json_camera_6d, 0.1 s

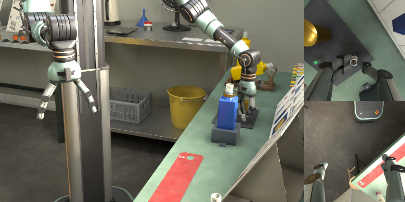R -240 26 1169, -1 94 35, 91 -14 40, 126, tips 0 -75 146, 12 74 147, -12 74 147. L 383 52 1707, -1 94 35, 44 32 -84, 11, tips 0 14 145, 12 -13 147, -12 -14 146. Base. Camera 690, 1 -94 -35
{"right": {"position": [-0.240, 0.026, 1.169], "rotation": [-0.422, -0.323, 0.847, 0.907, -0.140, 0.398], "gripper": 0.126, "thumb": [0.000, -0.075, 0.146], "index": [0.012, 0.074, 0.147], "middle": [-0.012, 0.074, 0.147]}, "left": {"position": [0.383, 0.052, 1.707], "rotation": [0.899, -0.147, 0.412, 0.437, 0.316, -0.842], "gripper": 0.011, "thumb": [0.000, 0.014, 0.145], "index": [0.012, -0.013, 0.147], "middle": [-0.012, -0.014, 0.146]}, "base": [0.000, 0.000, 0.000]}

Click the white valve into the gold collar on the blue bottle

{"right": {"position": [-0.240, 0.026, 1.170], "rotation": [-0.422, -0.322, 0.848, 0.907, -0.140, 0.398], "gripper": 0.126, "thumb": [0.000, -0.075, 0.146], "index": [0.012, 0.074, 0.147], "middle": [-0.012, 0.074, 0.147]}, "left": {"position": [0.379, 0.029, 1.692], "rotation": [0.888, -0.154, 0.434, 0.461, 0.313, -0.831], "gripper": 0.000, "thumb": [0.000, 0.009, 0.143], "index": [0.012, -0.007, 0.145], "middle": [-0.012, -0.010, 0.145]}, "base": [0.000, 0.000, 0.000]}
